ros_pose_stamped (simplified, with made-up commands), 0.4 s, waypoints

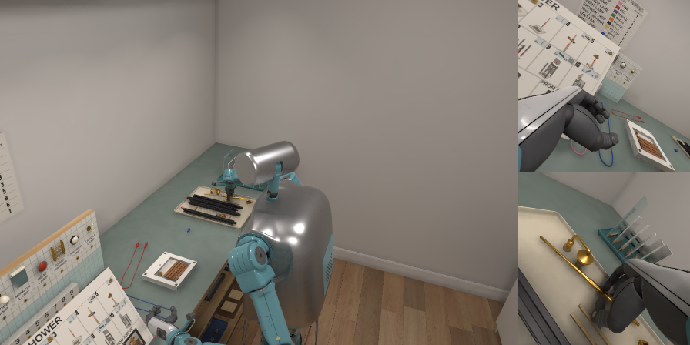R 514 -616 3, 0 0 -100, 23 -97 0, 8, tips 18 30 107, 18 64 108, 6 43 75. L 348 303 111, 36 -89 -26, -93 -38 0, 31, tips 15 -23 125, 21 -70 125, 4 -70 125. Base. Camera -212 1084 1125, 28 -84 -46, -94 -34 6
right_pose: {position: {x: 0.5143, y: -0.6159, z: 0.0027}, orientation: {x: -0.993, y: -0.118, z: -0.001, w: 0.002}}
right_gripper: {position: 0.0082}
right_thumb: {thumb_x: 0.0175, thumb_y: 0.0305, thumb_z: 0.1066}
right_index: {index_x: 0.0179, index_y: 0.0640, index_z: 0.1081}
right_middle: {middle_x: 0.0062, middle_y: 0.0434, middle_z: 0.0746}
left_pose: {position: {x: 0.3479, y: 0.3028, z: 0.1110}, orientation: {x: 0.659, y: -0.442, z: 0.504, w: 0.340}}
left_gripper: {position: 0.0312}
left_thumb: {thumb_x: 0.0154, thumb_y: -0.0233, thumb_z: 0.1247}
left_index: {index_x: 0.0209, index_y: -0.0695, index_z: 0.1251}
left_middle: {middle_x: 0.0043, middle_y: -0.0696, middle_z: 0.1252}
base: {forward: 0.0000, left: 0.0000, turn_left: 0.000}

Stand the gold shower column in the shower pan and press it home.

right_pose: {position: {x: 0.5145, y: -0.6154, z: 0.0011}, orientation: {x: -0.993, y: -0.118, z: -0.001, w: 0.002}}
right_gripper: {position: 0.0081}
right_thumb: {thumb_x: 0.0175, thumb_y: 0.0304, thumb_z: 0.1066}
right_index: {index_x: 0.0179, index_y: 0.0630, index_z: 0.1081}
right_middle: {middle_x: 0.0062, middle_y: 0.0434, middle_z: 0.0747}
left_pose: {position: {x: 0.3479, y: 0.3028, z: 0.1109}, orientation: {x: 0.659, y: -0.442, z: 0.504, w: 0.340}}
left_gripper: {position: 0.0311}
left_thumb: {thumb_x: 0.0156, thumb_y: -0.0233, thumb_z: 0.1247}
left_index: {index_x: 0.0209, index_y: -0.0698, index_z: 0.1252}
left_middle: {middle_x: 0.0043, middle_y: -0.0693, middle_z: 0.1248}
base: {forward: 0.0000, left: -0.0001, turn_left: 0.000}
